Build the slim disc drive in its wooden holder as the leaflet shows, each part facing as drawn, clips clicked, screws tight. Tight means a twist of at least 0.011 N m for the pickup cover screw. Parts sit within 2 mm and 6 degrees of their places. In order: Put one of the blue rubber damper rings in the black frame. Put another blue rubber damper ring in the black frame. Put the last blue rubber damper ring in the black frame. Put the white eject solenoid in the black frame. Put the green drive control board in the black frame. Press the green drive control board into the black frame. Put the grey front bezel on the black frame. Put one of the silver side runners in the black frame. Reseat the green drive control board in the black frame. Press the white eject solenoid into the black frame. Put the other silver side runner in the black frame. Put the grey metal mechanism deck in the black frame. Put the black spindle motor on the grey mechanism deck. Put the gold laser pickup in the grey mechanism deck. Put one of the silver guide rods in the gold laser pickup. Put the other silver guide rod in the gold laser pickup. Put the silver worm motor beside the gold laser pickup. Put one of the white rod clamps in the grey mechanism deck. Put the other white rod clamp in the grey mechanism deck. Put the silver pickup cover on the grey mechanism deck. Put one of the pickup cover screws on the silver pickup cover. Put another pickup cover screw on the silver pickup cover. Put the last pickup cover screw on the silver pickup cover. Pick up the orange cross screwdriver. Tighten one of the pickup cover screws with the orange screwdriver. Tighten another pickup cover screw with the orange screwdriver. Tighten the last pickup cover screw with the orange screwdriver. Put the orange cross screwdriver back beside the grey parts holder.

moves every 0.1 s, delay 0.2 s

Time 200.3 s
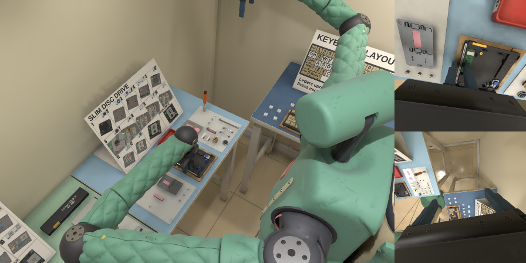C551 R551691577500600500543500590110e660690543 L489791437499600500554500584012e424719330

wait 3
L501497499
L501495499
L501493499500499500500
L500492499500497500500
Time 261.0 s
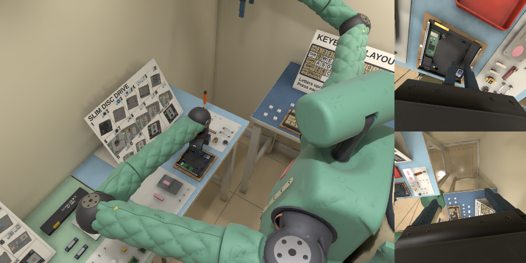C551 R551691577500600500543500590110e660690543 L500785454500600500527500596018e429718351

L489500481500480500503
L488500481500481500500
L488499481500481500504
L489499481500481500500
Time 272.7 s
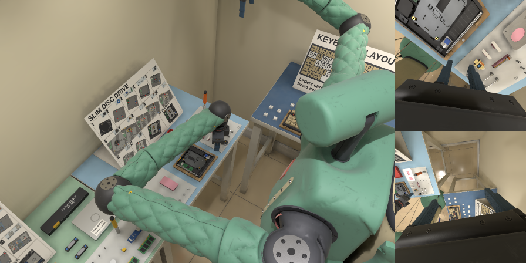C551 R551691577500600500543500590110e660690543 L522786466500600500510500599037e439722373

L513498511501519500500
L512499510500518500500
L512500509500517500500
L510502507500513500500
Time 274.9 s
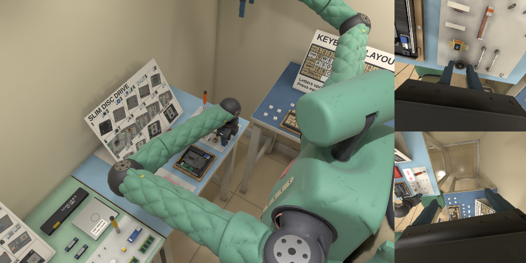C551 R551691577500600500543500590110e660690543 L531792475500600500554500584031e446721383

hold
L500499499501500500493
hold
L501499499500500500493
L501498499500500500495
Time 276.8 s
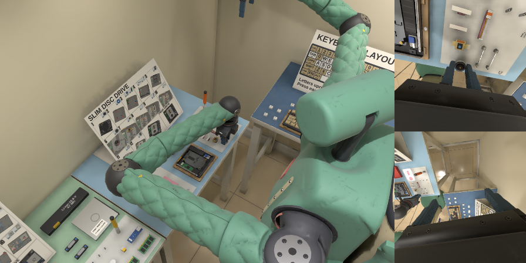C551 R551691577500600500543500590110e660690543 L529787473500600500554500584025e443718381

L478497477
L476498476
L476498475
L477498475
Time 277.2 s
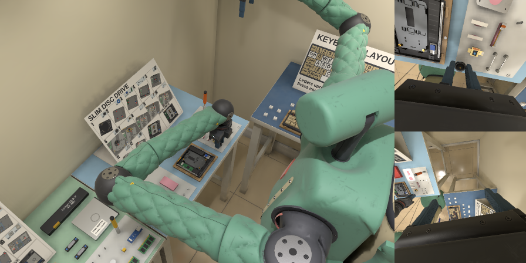C551 R551691577500600500543500590110e660690543 L521786464500600500554500584025e437716371

L478499476
L477499475
L477499476
L479500478
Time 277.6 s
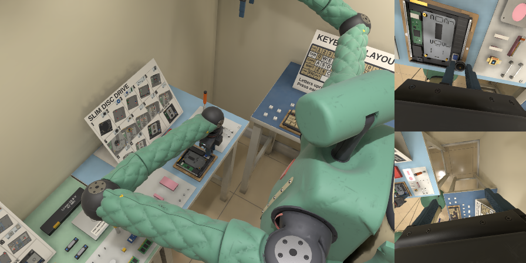C551 R551691577500600500543500590110e660690543 L511786454500600500554500584025e431714358

L483502483
L488503487
L494504492
L497505495
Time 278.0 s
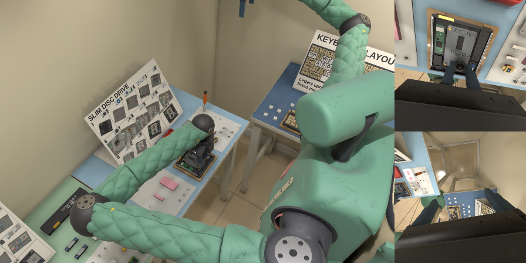C551 R551691577500600500543500590110e660690543 L504787447500600500554500584025e427714348

L499504498
hold
L500500499
hold
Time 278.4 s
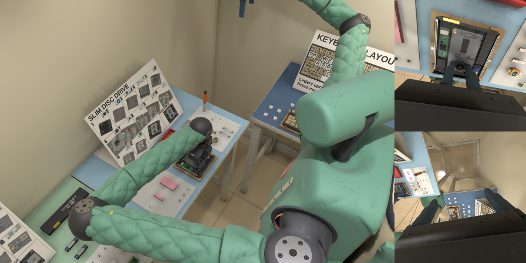C551 R551691577500600500543500590110e660690543 L503789446500600500554500584025e427715347

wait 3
L501499499
hold
L501500498
L501500498
L501501499
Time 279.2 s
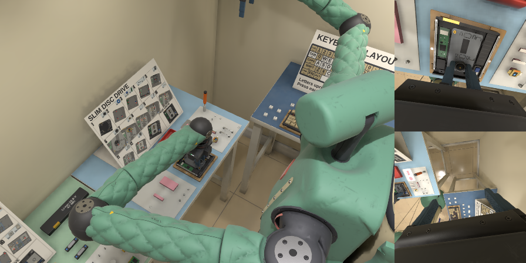C551 R551691577500600500543500590110e660690543 L503789446500600500554500584025e427715347

hold
L500499499
hold
hold
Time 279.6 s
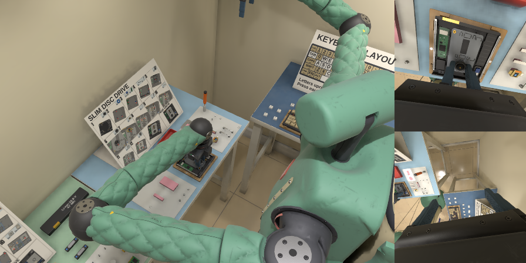C551 R551691577500600500543500590110e660690543 L503790446500600500554500584025e427715347

hold
L501499499
hold
L501500499
L501500499
L501502498
L501503498
L501504499
L501505499
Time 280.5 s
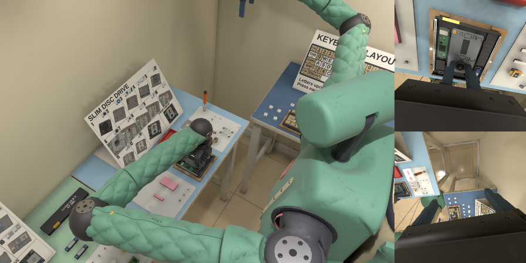C551 R551691577500600500543500590110e660690543 L503790446500600500554500584025e427716347

hold
hold
hold
L501503498
L501500498
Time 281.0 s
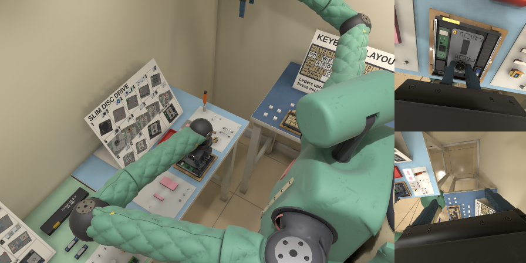C551 R551691577500600500543500590110e660690543 L503790446500600500554500584025e427716347

L501498498
L501496498
L501495498
hold
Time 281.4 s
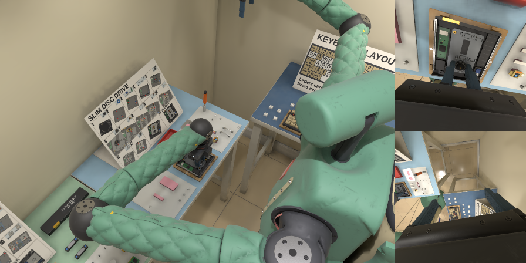C551 R551691577500600500543500590110e660690543 L503790446500600500554500584025e427715347

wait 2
L501499499
L501500499
L501501499
L501501499500500500515
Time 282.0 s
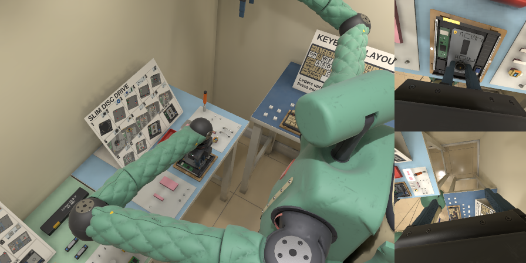C551 R551691577500600500543500590110e660690543 L503789446500600500554500584025e427715347

L501500499500500500505
hold
hold
hold
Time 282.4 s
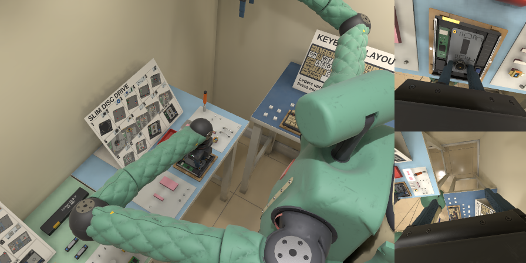C551 R551691577500600500543500590110e660690543 L503790446500600500554500584030e427716347

hold
L501499499
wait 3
L501497498
L501495498
L501492500
L502491502
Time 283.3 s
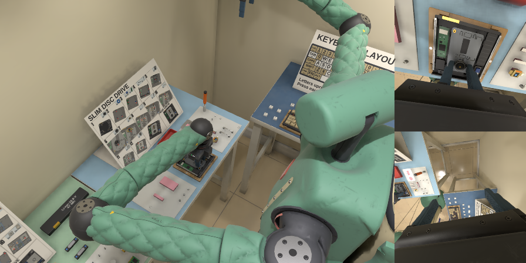C551 R551691577500600500543500590110e660690543 L503789446500600500554500584030e427715347

L506490508
L509491514500500500503
L513494522
L517497528
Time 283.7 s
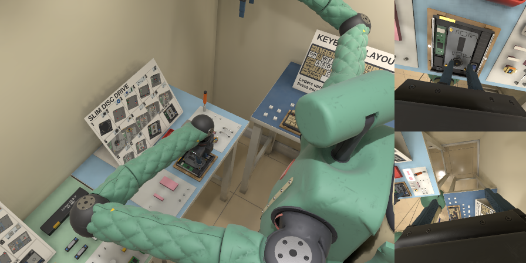C551 R551691577500600500543500590110e660690543 L505786450500600500554500584030e428714352

L519498532500500500495
L519498533501500500494
L520499533
L518500531
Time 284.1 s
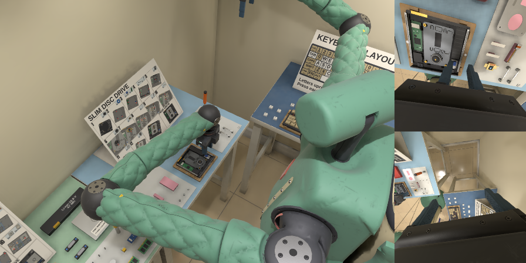C551 R551691577500600500543500590110e660690543 L512786463500600500554500584033e434715366

L516501526
L512503521
L508504513
L505505508e509510510
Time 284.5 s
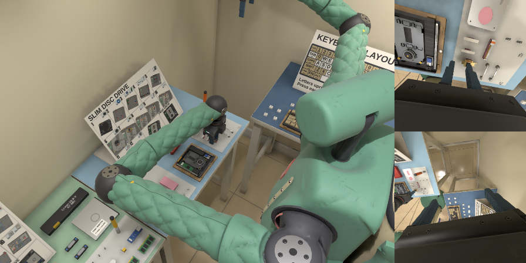C551 R551691577500600500543500590110e660690543 L519787475500600500554500584027e440716377

L503503503500500500503
L502502500
hold
L501499499500500500496
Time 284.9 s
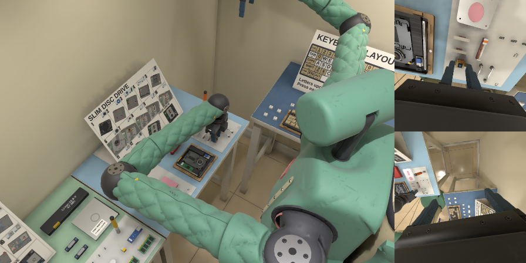C551 R551691577500600500543500590110e660690543 L520789477500600500554500584030e442718379

hold
L500499499
hold
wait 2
L500499499501500500503
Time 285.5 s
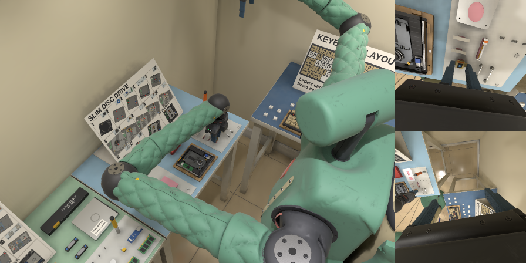C551 R551691577500600500543500590110e660690543 L520789477500600500554500584026e442718379

L500500499
L500501498
L501502498500500500496
L501502499
hold
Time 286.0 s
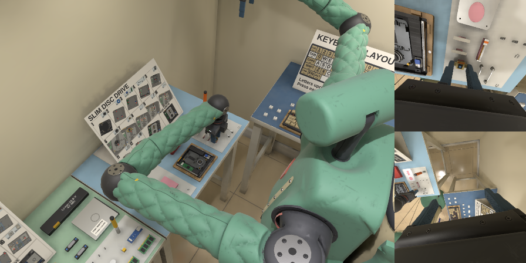C551 R551691577500600500543500590110e660690543 L520790477500600500554500584029e442719379

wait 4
L500498499500500500497
hold
hold
L501499498500500500497
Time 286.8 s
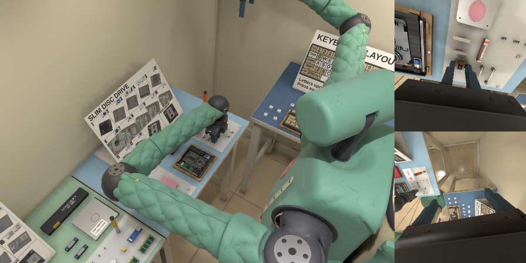C551 R551691577500600500543500590110e660690543 L520790477500600500554500584025e442719379

hold
L501498499500500500497
L500498499
hold
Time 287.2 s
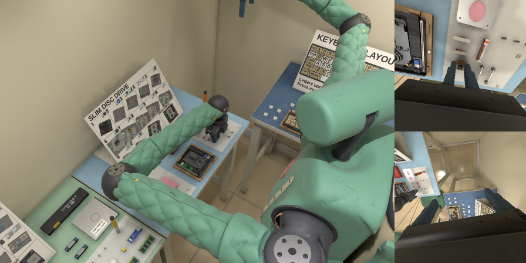C551 R551691577500600500543500590110e660690543 L520790477500600500554500584020e442719379

L500499499500500500497
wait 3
L501497498
L500494498
L499491498
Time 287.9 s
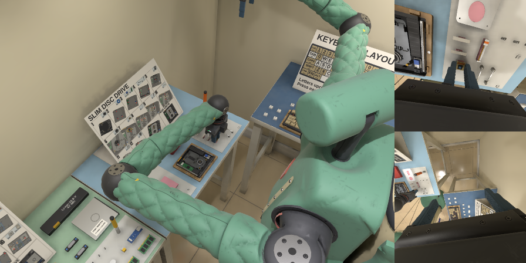C551 R551691577500600500543500590110e660690543 L520790477500600500554500584019e442719379

L498490496
L494490492
L488491487
L482494482
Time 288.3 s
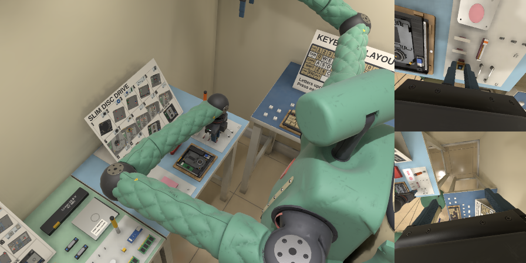C551 R551691577500600500543500590110e660690543 L519787477500600500554500584019e441717377

L478497478
L476499476
L475500475
L475500474
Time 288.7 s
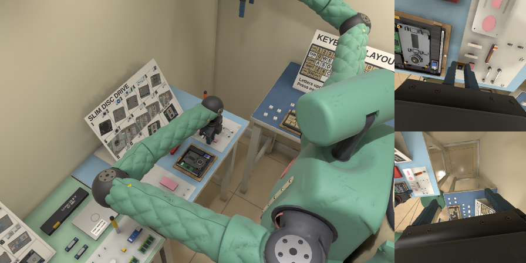C551 R551691577500600500543500590110e660690543 L511786469500600500554500584019e435715367

L475500474
L476499475
L479499478
L484501483
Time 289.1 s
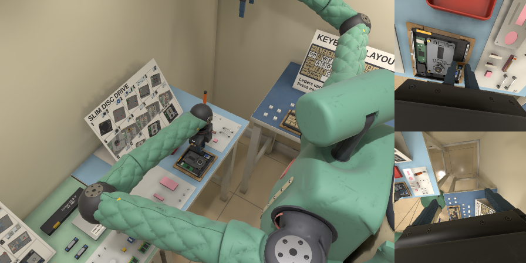C551 R551691577500600500543500590110e660690543 L501786459500600500554500584019e429714354

L488504487
L493505492
L496504496
L499503498
